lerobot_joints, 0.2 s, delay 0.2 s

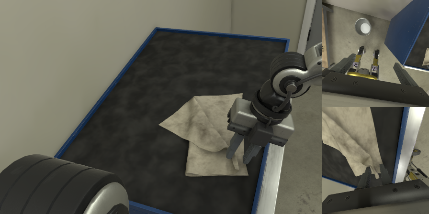R joints 36 121 -56 126 -70 43 -96, 304 -426 29, 33 15 -93, -92 -18 -35, 26. L joints 116 6 -83 92 -64 98 -91, 338 -49 200, 0 0 -100, 0 -100 0, 110. Torso joints 433. Camera 240 2 557, 35 -66 -66, -92 -37 -12
{"right_j1.pos": 36.3, "right_j2.pos": 121.2, "right_j3.pos": -55.9, "right_j4.pos": 126.5, "right_j5.pos": -70.2, "right_j6.pos": 43.4, "right_j7.pos": -95.7, "right_grip.pos": 23, "left_j1.pos": 116.0, "left_j2.pos": 6.3, "left_j3.pos": -83.1, "left_j4.pos": 92.2, "left_j5.pos": -63.6, "left_j6.pos": 97.9, "left_j7.pos": -90.6, "left_grip.pos": 100, "t1.pos": 433.3}

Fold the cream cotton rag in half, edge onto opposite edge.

{"right_j1.pos": 34.1, "right_j2.pos": 114.7, "right_j3.pos": -42.2, "right_j4.pos": 118.3, "right_j5.pos": -69.2, "right_j6.pos": 59.4, "right_j7.pos": -105.2, "right_grip.pos": 23, "left_j1.pos": 115.9, "left_j2.pos": 6.2, "left_j3.pos": -83.2, "left_j4.pos": 92.0, "left_j5.pos": -63.6, "left_j6.pos": 97.9, "left_j7.pos": -90.7, "left_grip.pos": 100, "t1.pos": 433.2}
